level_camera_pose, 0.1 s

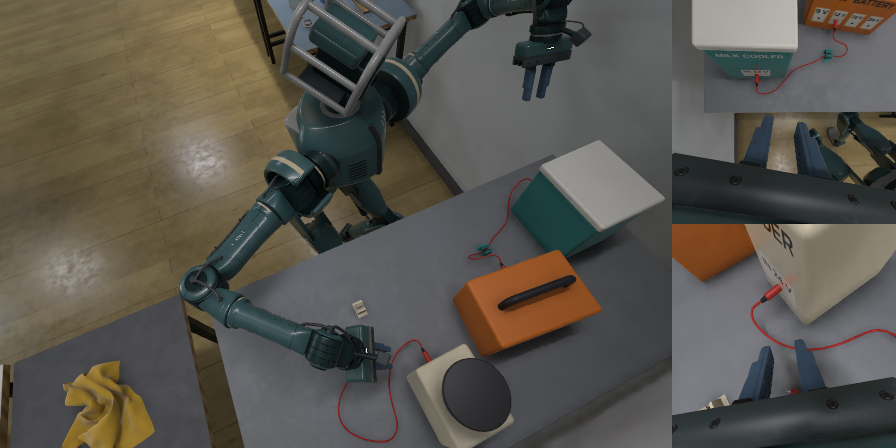R 63 838 101, 61 79 1, 1 1 -100, 26. L 451 605 679, 9 91 -41, -98 0 -20, 26. Base. Camera 1745, -6 88 48, 100 6 0
R516710275561579501501501400026 L613651420509591459402500480026 B500500500

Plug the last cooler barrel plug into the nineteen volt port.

R513711274560579512518501402026
